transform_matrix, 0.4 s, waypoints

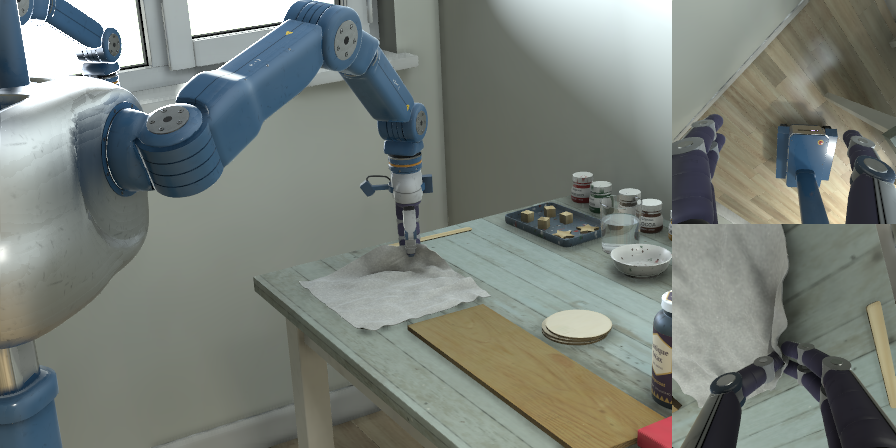R 628 -381 49, 1 0 -100, 95 31 0, 0, tips 0 -8 146, 12 5 147, -12 4 147. L 659 225 187, 0 0 -100, 0 -100 0, 126, tips 0 75 145, 12 -74 147, -12 -74 147. Camera -1117 -874 759, 88 32 -34, 31 -95 -8
right matrix: -0.313 0.950 0.006 0.628 0.950 0.313 -0.003 -0.381 -0.004 0.005 -1.000 0.049; gripper: 0.000; thumb: 0.000 -0.008 0.146; index: 0.012 0.005 0.147; middle: -0.012 0.004 0.147
left matrix: 1.000 0.001 -0.002 0.659 0.001 -1.000 0.001 0.225 -0.002 -0.001 -1.000 0.187; gripper: 0.126; thumb: 0.000 0.075 0.145; index: 0.012 -0.074 0.147; middle: -0.012 -0.074 0.147

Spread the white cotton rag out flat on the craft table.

right matrix: -0.310 0.951 0.005 0.597 0.951 0.310 -0.005 -0.392 -0.006 0.004 -1.000 0.035; thumb: 0.000 0.006 0.139; index: 0.012 -0.007 0.141; middle: -0.012 -0.007 0.141
left matrix: 1.000 0.001 -0.001 0.660 0.001 -1.000 0.002 0.225 -0.001 -0.002 -1.000 0.187
